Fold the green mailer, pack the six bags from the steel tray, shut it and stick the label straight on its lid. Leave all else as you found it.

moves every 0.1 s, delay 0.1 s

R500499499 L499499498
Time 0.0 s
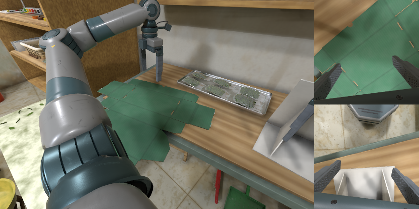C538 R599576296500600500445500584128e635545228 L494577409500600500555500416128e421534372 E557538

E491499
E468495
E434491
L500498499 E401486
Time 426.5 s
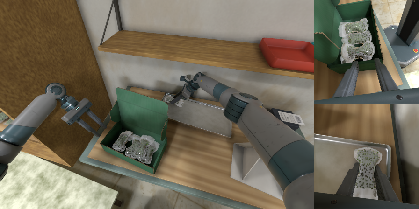C546 R529674427448583521537500593035e579591333 L434649346560576475461501408040e369612283 E500546

R501500498500500500497
hold
R501500497500500500497
hold
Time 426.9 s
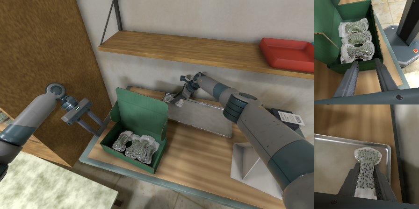C546 R530674428448583521537500593033e578591334 L434649346560576475461501408040e369612283 E500546

R501500497500500499497
hold
R500500497500500500497
hold
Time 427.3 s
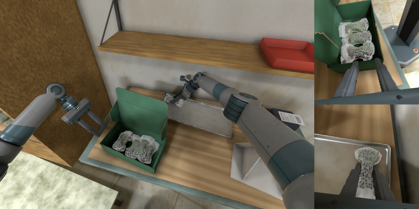C546 R530674428448583520537500593027e578591334 L434649346560576475461501408040e369612283 E500546

R501499498500500500497
hold
R500500497500500500497
hold
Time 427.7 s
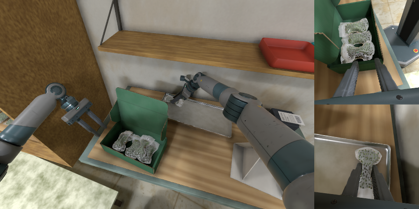C546 R530674428448583520537500593025e578591334 L434649346560576475461501408040e369612283 E500546

R500499497501500500497
hold
R500500497500500500497
hold
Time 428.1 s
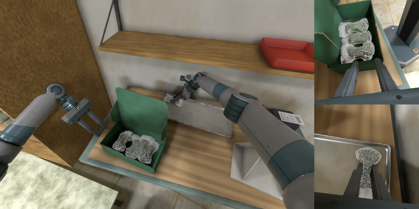C546 R529674428448583521537499593019e579591333 L434649346560576475461501408040e369612283 E500546

R501500497500500500497
hold
hold
R501500497500500500497
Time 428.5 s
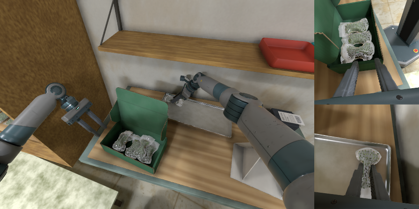C546 R530674428448583521537500593017e579591333 L434649346560576475461501408040e369612283 E500546

hold
hold
hold
hold
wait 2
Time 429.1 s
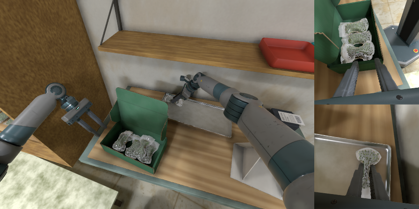C546 R529674427448583521537500593015e579591333 L434649346560576475461501408040e369612283 E500546

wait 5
R501500498500501500497
R501500498500501500496
R501499498
R501495498
